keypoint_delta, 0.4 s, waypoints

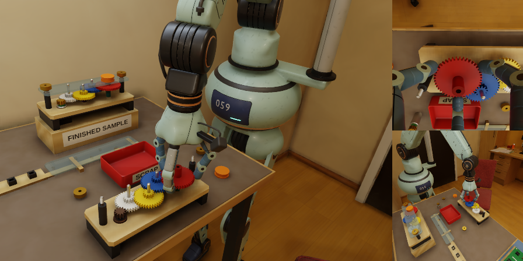R 0 370 495, 0 100 1, -97 0 -25, 64, tips 0 -39 146, 35 20 146, -35 20 146. Base. Camera 452, 5 48 88, 100 -10 0

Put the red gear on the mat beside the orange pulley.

R500483500483501495517501505t500510498i488493497m512493497 B500500500
